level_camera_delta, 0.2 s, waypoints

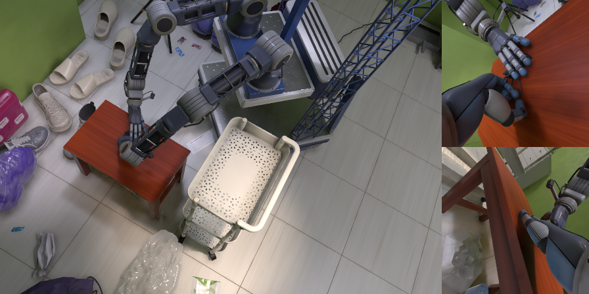R -148 1525 755, -12 96 -27, 18 -25 -95, 25, tips 46 87 62, 22 121 81, 4 129 85, -15 121 82. L -178 1494 638, -17 98 -5, 29 1 -96, 3, tips 15 -27 90, 16 -47 91, 6 -37 62, -8 -34 55. Camera 1842, 14 90 41, 99 -16 0

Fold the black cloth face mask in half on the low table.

R500506502504500500486t501500499i502492508m499495505r501500500 L500500501499499499498t500498500i500504501m500500499r500500499
